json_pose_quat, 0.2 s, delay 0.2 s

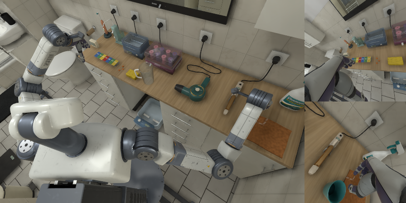R 278 -749 983, -18 -7 -98, 72 -69 -9, 17, tips 15 24 125, 15 69 126, 6 43 74, -10 40 66, -21 39 60. L 610 139 1189, 0 0 -100, -100 0 0, 96, tips 15 12 123, 21 -106 124, 4 -106 125, -13 -107 122, -28 -104 102. Base. Camera -94 -319 1756, 52 11 -85, -1 -99 -13
{"right": {"position": [0.278, -0.749, 0.983], "rotation": [0.005, -0.913, -0.396, 0.099], "gripper": 0.017, "thumb": [0.015, 0.024, 0.125], "index": [0.015, 0.069, 0.126], "middle": [0.006, 0.043, 0.074], "ring": [-0.010, 0.040, 0.066], "little": [-0.021, 0.039, 0.060]}, "left": {"position": [0.610, 0.139, 1.189], "rotation": [0.000, -0.707, 0.707, 0.000], "gripper": 0.096, "thumb": [0.015, 0.012, 0.123], "index": [0.021, -0.106, 0.124], "middle": [0.004, -0.106, 0.125], "ring": [-0.013, -0.107, 0.122], "little": [-0.028, -0.104, 0.102]}, "base": [0.000, 0.000, 0.000]}

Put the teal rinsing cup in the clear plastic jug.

{"right": {"position": [0.274, -0.742, 0.947], "middle": [0.006, 0.043, 0.075]}}
